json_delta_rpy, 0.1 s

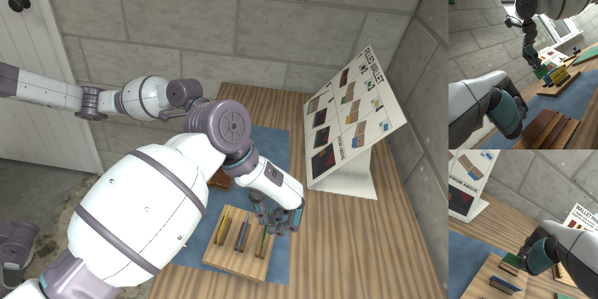R 935 -93 122, 0 0 -100, 95 -32 0, 0, tips 22 48 153, 31 64 155, 5 67 154. L 868 138 57, 44 -43 -79, -57 55 -61, 0, tips 30 -54 100, 26 -60 154, 8 -54 94. Base. Camera 817 -443 632, 3 74 -67, 100 1 5

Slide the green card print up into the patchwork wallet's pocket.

{"right": {"position": {"x": -0.1, "y": -0.2, "z": 7.0}}}
